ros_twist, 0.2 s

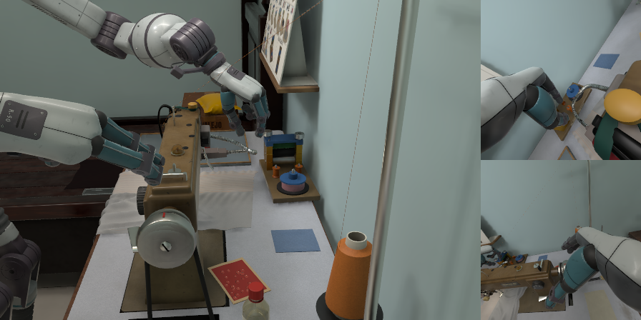R 552 -453 306, 12 70 -71, 98 -18 0, 119, tips 21 -14 152, 30 130 154, 6 130 155. L 739 69 151, 15 13 -98, -92 37 -9, 15, tips 22 -33 154, 23 -82 155, 9 -54 93. Base. Camera 750 -984 547, -3 91 -41, 100 3 -2

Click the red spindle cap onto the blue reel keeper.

right_twist: {linear: {x: 0.000, y: 0.000, z: 0.000}, angular: {x: 0.00, y: 0.00, z: 0.00}}
right_gripper: {position: 0.119}
right_thumb: {thumb_x: 0.000, thumb_y: 0.000, thumb_z: 0.000}
right_index: {index_x: 0.000, index_y: 0.000, index_z: 0.000}
right_middle: {middle_x: 0.000, middle_y: 0.000, middle_z: 0.000}
left_twist: {linear: {x: -0.181, y: 0.204, z: -0.080}, angular: {x: 0.00, y: -0.03, z: 0.02}}
left_gripper: {position: 0.014}
left_thumb: {thumb_x: 0.000, thumb_y: 0.000, thumb_z: 0.000}
left_index: {index_x: 0.000, index_y: 0.000, index_z: 0.000}
left_middle: {middle_x: 0.000, middle_y: 0.000, middle_z: 0.000}
cmd_vel: {linear: {x: 0.000, y: 0.000}, angular: {z: 0.00}}
